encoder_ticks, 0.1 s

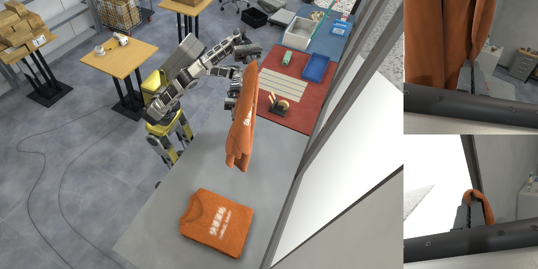R joints 146 -18 -115 30 -123 102 62, 503 -92 780, 61 -79 0, -79 -61 0, 3. L joints 73 33 -64 114 -112 21 15, 455 -82 441, 34 -94 0, -94 -34 0, 2. Torso joints 433. Base. Camera 653 -903 1391, -25 55 -80, 90 43 1
3709,1847,742,2384,646,3204,2756,3,2884,2428,1321,3342,771,2292,2216,2,433,0,0,2048

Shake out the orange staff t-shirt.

3712,1855,746,2396,648,3202,2761,5,2881,2428,1326,3346,761,2297,2224,0,433,0,0,2048
